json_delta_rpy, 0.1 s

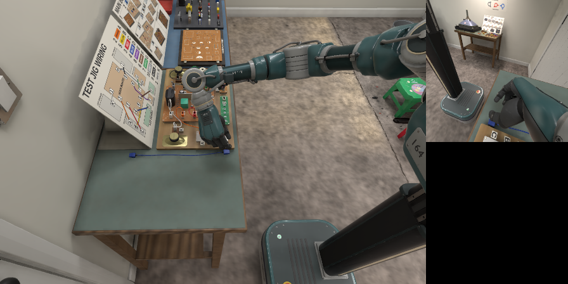R 413 -257 874, -49 0 -87, 0 100 0, 11, tips 15 29 124, 16 65 125, 6 44 75, -10 41 66, -21 40 59. Base. Camera 484 217 1550, -3 -57 -82, -100 2 1

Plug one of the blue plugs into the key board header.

{"arm": {"position": {"x": 5.5, "y": 2.1, "z": -9.5}, "rotation": {"roll": -0.2, "pitch": 1.4, "yaw": 0.0}}}
